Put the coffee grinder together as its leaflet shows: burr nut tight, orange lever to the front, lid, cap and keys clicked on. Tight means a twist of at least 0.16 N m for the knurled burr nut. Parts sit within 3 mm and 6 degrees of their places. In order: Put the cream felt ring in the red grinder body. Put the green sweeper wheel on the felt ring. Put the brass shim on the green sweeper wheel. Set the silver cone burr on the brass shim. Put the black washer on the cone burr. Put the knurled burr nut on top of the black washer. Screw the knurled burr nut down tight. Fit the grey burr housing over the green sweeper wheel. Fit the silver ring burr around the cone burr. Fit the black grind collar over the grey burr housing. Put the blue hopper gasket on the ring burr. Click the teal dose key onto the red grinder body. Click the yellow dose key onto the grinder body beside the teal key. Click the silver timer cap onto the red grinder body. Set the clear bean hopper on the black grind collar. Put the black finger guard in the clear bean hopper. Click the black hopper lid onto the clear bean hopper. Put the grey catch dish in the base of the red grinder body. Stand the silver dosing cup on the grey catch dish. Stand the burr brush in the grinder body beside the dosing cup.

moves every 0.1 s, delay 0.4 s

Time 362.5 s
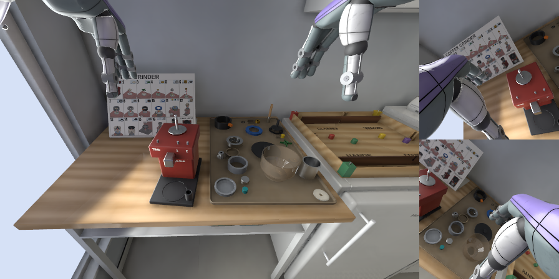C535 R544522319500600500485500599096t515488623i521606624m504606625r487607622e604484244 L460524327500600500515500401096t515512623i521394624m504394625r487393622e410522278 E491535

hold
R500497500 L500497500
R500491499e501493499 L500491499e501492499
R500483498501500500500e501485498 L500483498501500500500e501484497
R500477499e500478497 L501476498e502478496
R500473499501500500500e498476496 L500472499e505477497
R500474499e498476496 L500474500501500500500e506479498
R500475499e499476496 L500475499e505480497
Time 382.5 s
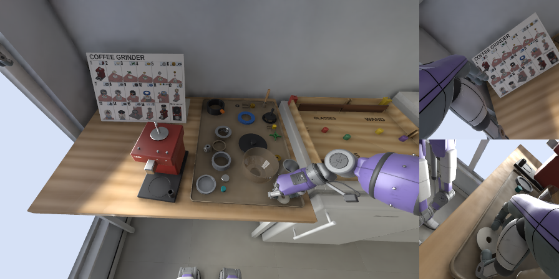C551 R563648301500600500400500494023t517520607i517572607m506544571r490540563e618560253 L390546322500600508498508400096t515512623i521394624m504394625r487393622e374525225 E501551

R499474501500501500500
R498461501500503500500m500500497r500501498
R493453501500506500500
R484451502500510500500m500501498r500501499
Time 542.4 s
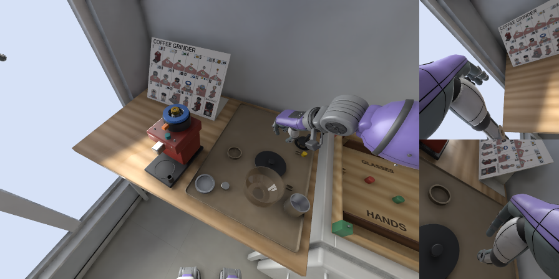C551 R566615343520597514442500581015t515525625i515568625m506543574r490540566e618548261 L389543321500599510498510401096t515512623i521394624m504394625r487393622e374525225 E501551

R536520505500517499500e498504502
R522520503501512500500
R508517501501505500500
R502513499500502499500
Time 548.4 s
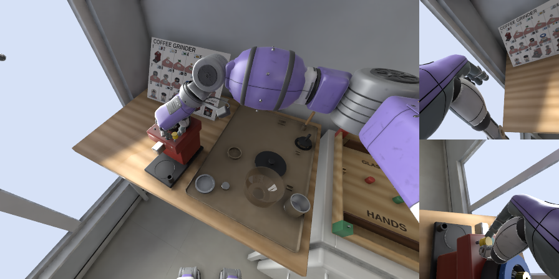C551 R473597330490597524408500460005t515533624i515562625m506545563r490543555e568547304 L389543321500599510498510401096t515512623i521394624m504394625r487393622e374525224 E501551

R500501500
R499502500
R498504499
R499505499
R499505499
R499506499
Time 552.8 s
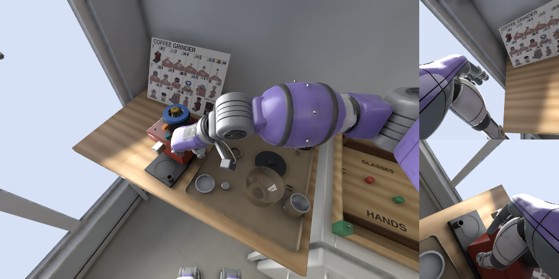C551 R488605314504597526402500518023t515521624i515574625m506544574r490540566e585554295 L389542321500599511498511401096t515512623i521394624m504394625r487393622e374525224 E501551

R527522499500519499500
R527523501500519499500
R524523502500519500500
R521524502500519500500
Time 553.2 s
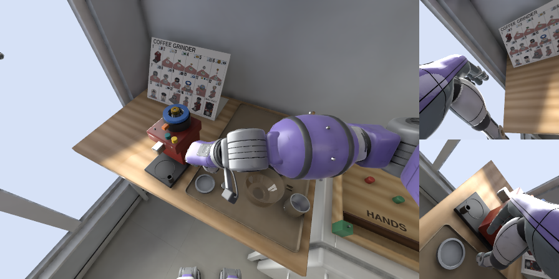C551 R497612310510597524409499542023t515521624i515574625m506544574r490540566e589561290 L389542321500599511498511401096t515512623i521394624m504394625r487393622e374525224 E501551

R516523502500517499500
R509521501500511499500
R503518499500505500500
R501511499
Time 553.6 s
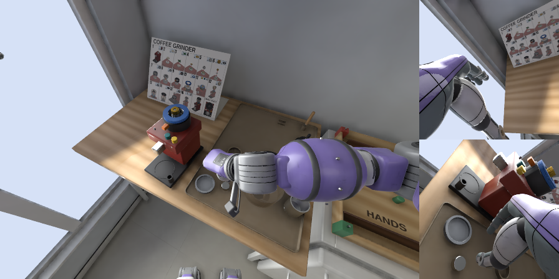C551 R508622310517597520425500566023t515521624i515574625m506544574r490540566e594568282 L389542321500599511498511401096t515512623i521394624m504394625r487393622e374525224 E501551

hold
hold
hold
hold
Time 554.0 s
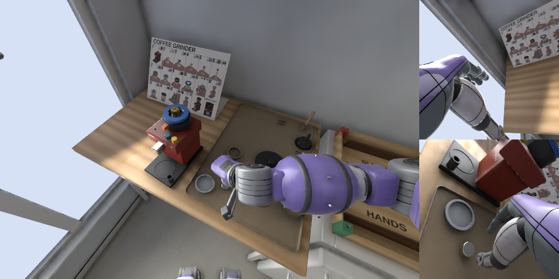C551 R513631310520597516438500578023t515521624i515574625m506544574r490540566e594574277 L389542321500599511498511401096t515512623i521394624m504394625r487393622e374525224 E501551

R501508500
R502517500e499503498
R501521499
R500521499
R500517499
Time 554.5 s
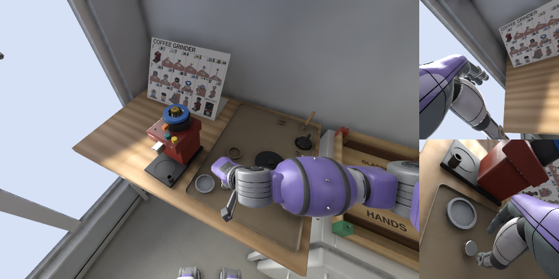C551 R513632310520597516437500578023t515521624i515574625m506544574r490540566e594574277 L389542321500599511498511401096t515512623i521394624m504394625r487393622e374525224 E501551

R500513500t500503500i500497500
Rt500505500i500492500
R500502500500501500500
R500500500500500500500t500504500
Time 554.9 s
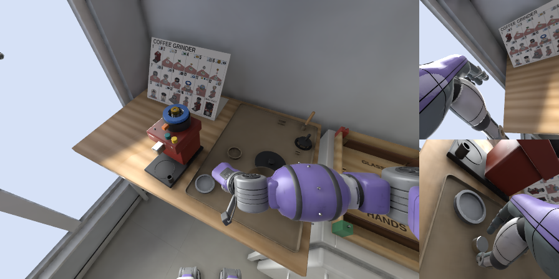C551 R514641309520597516437500578023t515521624i515574625m506544574r490540566e593577276 L389542321500599511498511401096t515512623i521394624m504394625r487393622e374525224 E501551

Rt500504500i500496500
Rt500499500i500499500
Rt500503499i500495499r500500499
Rt500508498i501491497m500500497r500500497
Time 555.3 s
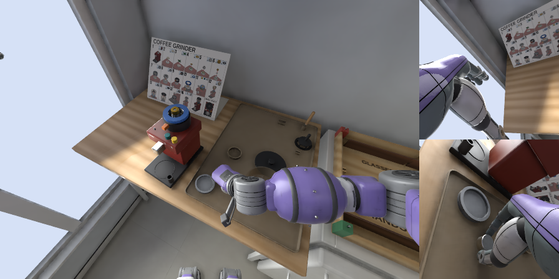C551 R514643309520597516438500578015t515525624i515567626m506544574r490540566e593578275 L389542321500599511498511401096t515512623i521394624m504394625r487393622e374525224 E501551

hold
Rt500509498i501492498m500500497r500500497
Rt501509498m500500497r500500497
R500498500m500500497
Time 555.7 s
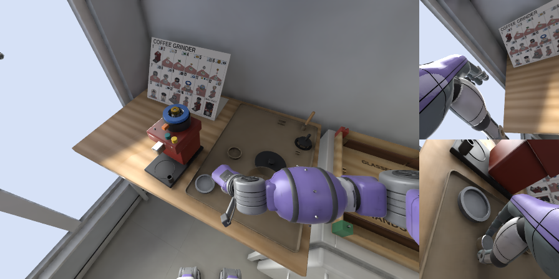C551 R514643310520597516437500578013t515526624i515565625m507544573r490540565e593578275 L389542321500599511498511401096t515512623i521394624m504394625r487393622e374525224 E501551

R500491500m500500497r500500497
R499481500
R494469503m500500497r500501497e498489511
R488460507e493487518
